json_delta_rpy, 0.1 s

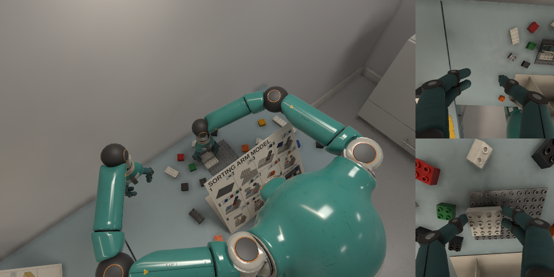R 512 58 846, 0 0 -100, -5 -100 0, 57, tips 0 -38 145, 12 36 146, -12 36 146. L 464 365 1063, 0 0 -100, -1 -100 0, 49, tips 0 34 145, 12 -32 146, -12 -32 146. Base. Camera 4 304 1932, 46 -24 -86, -59 -80 -9

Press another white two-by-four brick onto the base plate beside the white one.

{"right": {"position": {"x": 0.1, "y": -0.2, "z": -0.4}, "grip": 0.34}}
